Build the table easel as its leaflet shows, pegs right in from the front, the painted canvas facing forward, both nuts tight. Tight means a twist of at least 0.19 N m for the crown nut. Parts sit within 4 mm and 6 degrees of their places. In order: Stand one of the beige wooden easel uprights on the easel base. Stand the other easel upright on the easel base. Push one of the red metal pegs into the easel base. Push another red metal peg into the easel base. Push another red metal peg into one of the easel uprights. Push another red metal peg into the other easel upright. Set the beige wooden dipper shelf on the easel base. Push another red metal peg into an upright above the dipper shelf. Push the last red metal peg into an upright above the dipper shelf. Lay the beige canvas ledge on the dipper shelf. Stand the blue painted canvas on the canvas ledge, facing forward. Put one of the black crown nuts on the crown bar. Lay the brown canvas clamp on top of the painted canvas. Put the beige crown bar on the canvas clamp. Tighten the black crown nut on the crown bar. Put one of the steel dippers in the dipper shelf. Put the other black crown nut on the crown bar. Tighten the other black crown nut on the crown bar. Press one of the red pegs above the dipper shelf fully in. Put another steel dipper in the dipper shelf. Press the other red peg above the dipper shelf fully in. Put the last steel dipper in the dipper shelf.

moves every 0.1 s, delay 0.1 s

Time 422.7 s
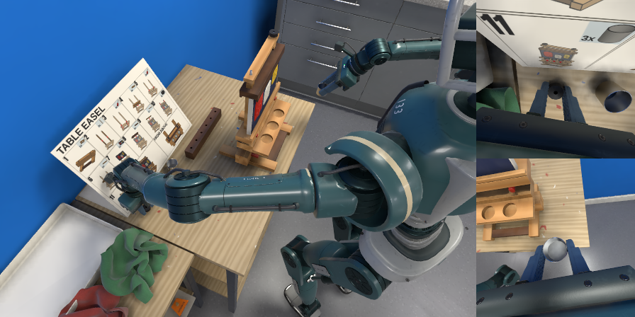C555 R578689459445582515526500597036e683643454 L432729363500600500555500584024e480632323

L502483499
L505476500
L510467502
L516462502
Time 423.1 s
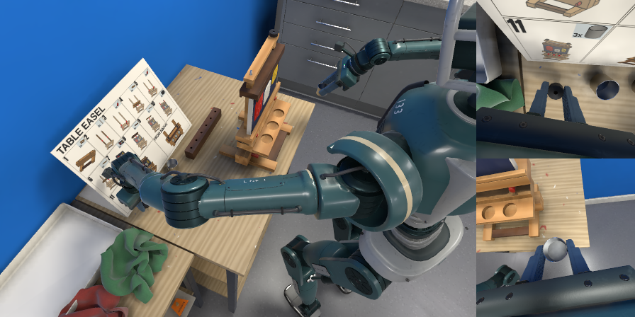C555 R578689459445582515526500597036e683643454 L433720363500600500555500584025e480628319

L520458501
L522456500
L523455500
L524455500
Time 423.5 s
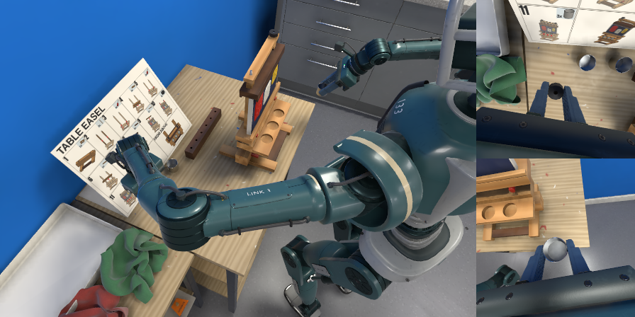C555 R578689459445582515526500597036e683643454 L442702364499600500555500584024e481621307

L523453501
L523452502
L525453505
L526455508499501499500
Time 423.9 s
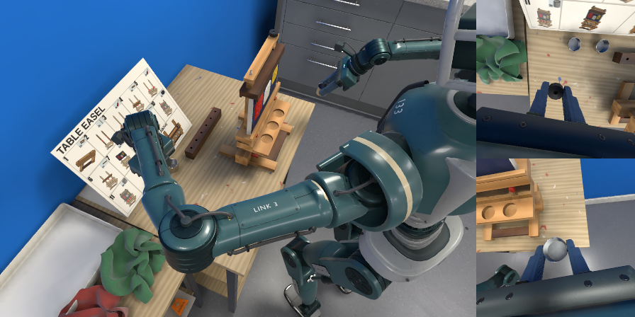C555 R578689459445582515526500597036e683643454 L452681364499600500555500584024e484618297

L527456512499503499500
L528457515500504499500e499488506
L527457515500504499500e498485508
L526456513500504500500e498483511
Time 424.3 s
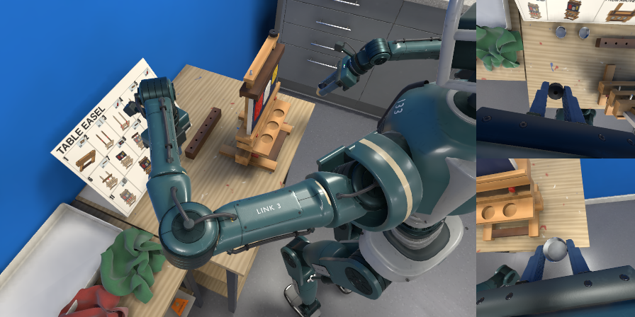C555 R578689459445582515526500597036e683643454 L464662370500600500558500581024e484615297

L526457514500504500500
L526457515500504499500
L526458515499504499500
L525460514500504500500
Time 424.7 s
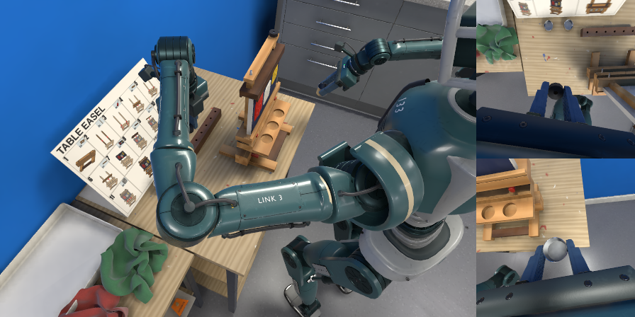C555 R578689459445582515526500597036e683642454 L477641377500600500564500577024e483606304

L526462516500504500500e502477520
L528465519500504499500
L530473526
L532483531500501500500
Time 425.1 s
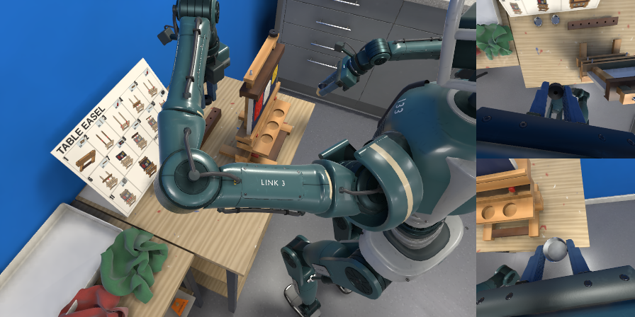C555 R578689459445582515526500597036e683643454 L487627384500600500567500574024e484598311

L534491534
L536494535e507481534
L531497531e508484531
L524499526e508489526
